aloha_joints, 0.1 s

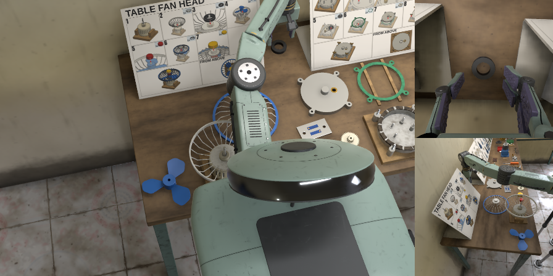R joints 0 99 96 40 -100 -93 -41, 877 -243 65, -1 0 -100, -1 100 0, 69. Torso joints 620. Base. Camera -211 231 1488, 47 -9 -88, -22 -97 -2
[0.005, 1.721, 1.678, 0.703, -1.754, -1.624, -0.717, 0.58, 0.620, 0.000, 0.000, 0.000]

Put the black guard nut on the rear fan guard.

[-0.006, 1.722, 1.677, 0.725, -1.751, -1.612, -0.727, 0.58, 0.620, 0.000, 0.000, 0.000]
